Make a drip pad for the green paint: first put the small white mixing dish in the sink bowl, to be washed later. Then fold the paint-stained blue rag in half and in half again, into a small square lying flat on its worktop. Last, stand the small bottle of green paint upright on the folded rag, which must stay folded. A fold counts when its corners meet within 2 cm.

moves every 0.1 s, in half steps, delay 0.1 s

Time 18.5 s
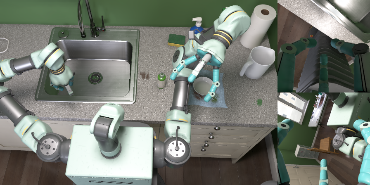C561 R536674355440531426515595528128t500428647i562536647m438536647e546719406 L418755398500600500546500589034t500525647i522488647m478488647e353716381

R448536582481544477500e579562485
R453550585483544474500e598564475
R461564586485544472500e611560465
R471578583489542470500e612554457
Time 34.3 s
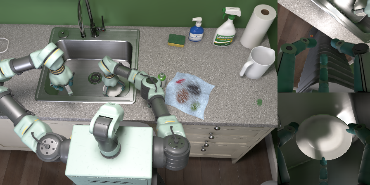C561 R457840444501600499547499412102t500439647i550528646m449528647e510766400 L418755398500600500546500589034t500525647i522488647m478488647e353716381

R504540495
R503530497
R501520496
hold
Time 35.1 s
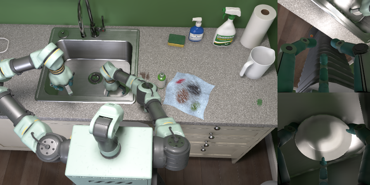C561 R457850444500600500547500412101t500439647i549528646m450527646e506771397 L418755398500600500546500589034t500525647i522488647m478488647e354716381

R503498497t500499500i500501500m499500500
Rt500498500i502501500m498501500
Rt500497500i503502500m497501500
Rt500496500i503502500m496502500
Rt500493500i508505500m493505500
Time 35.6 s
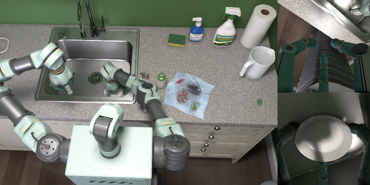C561 R458850444500600500547500412105t500437647i551529646m448528646e506771397 L418755398500600500546500589034t500525647i522488647m478488647e354716381

Ri508505500m493505500
Rt500497500m495504500
hold
hold
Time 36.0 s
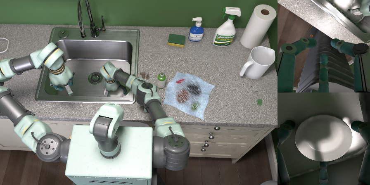C561 R458850444500600500547500412121t500431647i559534646m441533647e506771397 L418755398500600500546500589034t500525647i522488647m478488647e354716381

hold
Rm500501500
R501488496
R501476496
R503458497
R503440497
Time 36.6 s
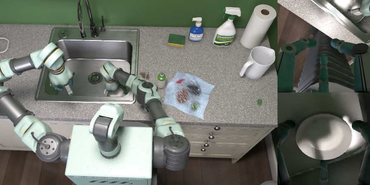C561 R457849444500600500547500412122t500431647i560534646m441534647e507770397 L418755398500600500546500589034t500525647i522488647m478488647e354716381

R503434497
R502442494
R503458497
hold
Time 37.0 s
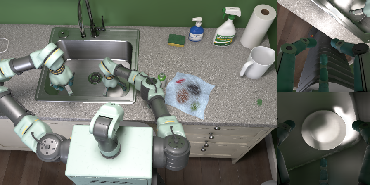C561 R457840444500600500547500412122t500431647i560534646m441535647e511766400 L418755398500600500546500589034t500525647i522488647m478488647e354716381

R503486497
hold
hold
hold
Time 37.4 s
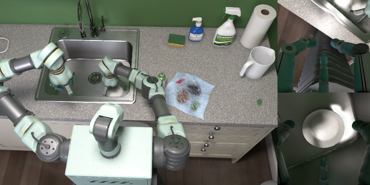C561 R458838444500600500547500412122t500431647i560534646m441535647e512764401 L418755398500600500546500589034t500525647i522488647m478488647e354716381

hold
hold
hold
R505498498
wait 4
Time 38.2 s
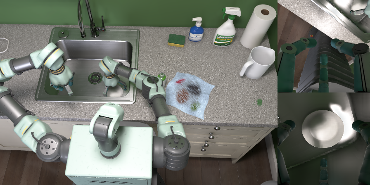C561 R458838444500600500547500412122t500431647i560534646m441535647e512764401 L418755398500600500546500589034t500525647i522488647m478488647e354716381

R503478497500504500500t500509500i492495500m507496500
R504456495500508500500t500512500i489494500m510494500
R506424496500512500500t500511500i489494500m510494500
R507398494502516501500t500506500i489494500m510494500e527454519
R507374492500520500500t500504500i489494500m511494500
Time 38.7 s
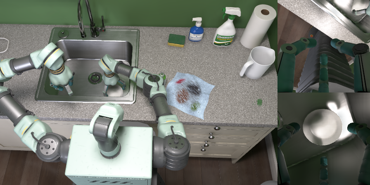C561 R458833444501600500544500410101t500441647i550529646m449530647e514762403 L418755398500600500546500589034t500525647i522488647m478488647e354716381

R510362491500524500500t500504500i489494500m511494500
R513356490500524500500t500506499i490494500m510494500
R519354486500526500500t500508500i490494500m510494500
R534360475500526500500t500509500i490494500m510494500
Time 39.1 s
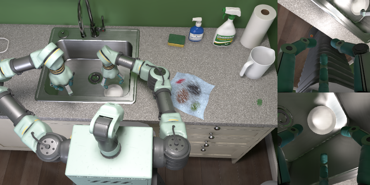C561 R459813443500600501533500406079t500447647i538522646m461523647e520751406 L418755398500600500546500589034t500525647i522488647m478488647e353716381

R550370462497526501500t500512500i490494500m510494500 L506498496
R571388447497526501500t500512500i490494500m510494500 L520500497500498500500
R589406434498526499500t500512500i496497500m509495500e597464500 L540504497500496500500
R601420426500526500500t500512500i496497500m504497500e608472494 L568510497500494500500
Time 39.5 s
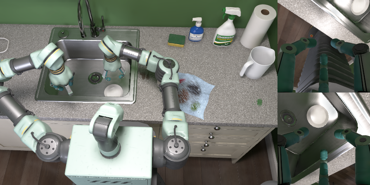C561 R466792439500600501519501402053t500460647i527516647m472516647e530739409 L418755398500600500546500589034t500525647i522488647m478488647e354716382

R607430422500524500500t500509500i499500500m501499500e608480488 L594518497500490500500
R611438422500524500500t500504499i492496498m506496498 L616524497500488500500
R614444421498524499500t500503500i498499500m502499500 L630526498500486500500
R617452422498526499500t500504498i496497498m505497498 L637526497500486500500
